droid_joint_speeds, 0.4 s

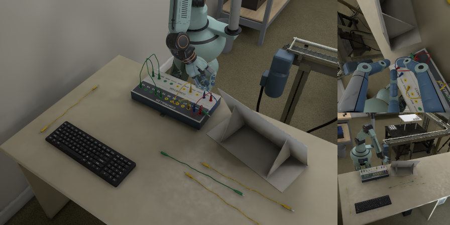R joints -23 29 113 47 46 51, 354 305 232, -24 50 -83, 34 -76 -56, 19, tips 0 -18 147, 15 8 146, -15 9 147. Torso joints 311. Base. Camera 1336 759 1147, -58 -39 -71, -56 83 0

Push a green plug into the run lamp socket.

[0.00, 0.14, 0.30, 0.95, -0.60, -0.28, 0.87, 0.000, 0.000, 0.000, 0.000, 0.000, 0.000, 0.000, 0.000, 0.000, 0.000, 0.000, 0.000, 0.000]
